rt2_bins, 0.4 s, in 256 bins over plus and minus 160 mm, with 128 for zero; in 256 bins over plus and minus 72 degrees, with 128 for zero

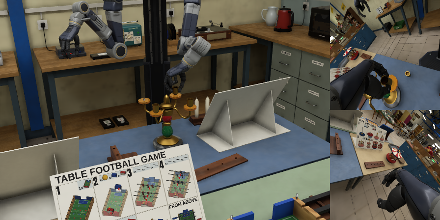R 305 -401 369, 0 0 -100, 88 -47 0, 43, tips 15 17 124, 24 76 125, 7 76 125, -10 41 66, -21 39 59. L 480 98 237, -1 -1 -100, 17 98 -1, 21, tips 14 -29 124, 24 -65 125, 6 -65 125, -10 -43 56, -22 -42 51. Base. Camera 2085 65 811, -92 -1 -39, 0 100 -3

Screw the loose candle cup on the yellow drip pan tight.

0 128 128 128 128 128 128 140 128 128 128 128 128 128 128 128 128 128 128 128 128 128 128 128 128 128 128 128 161 180 128 134 129 128 123 128 128 124 129 128 128 128 128 128 128 128 128 128
